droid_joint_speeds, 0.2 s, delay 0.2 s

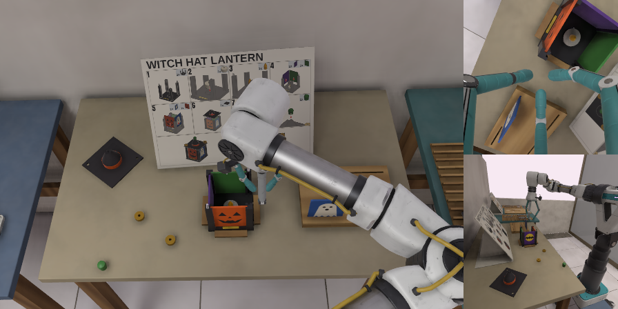R joints 105 66 -90 126 98 -96 59, 495 -291 164, 0 -1 -100, 100 1 0, 24, tips 0 -19 200, 15 9 199, -15 9 199. Torso joints 280. Base. Camera 8 -271 1048, 55 4 -83, 1 -100 -4

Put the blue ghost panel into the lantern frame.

[-0.09, 0.27, 0.07, -0.35, -0.11, -0.07, -0.62, 0.86, 0.000, 0.000, 0.000, 0.000, 0.000, 0.000, 0.000, 0.000, 0.000, -0.002, 0.000, 0.000, 0.00]
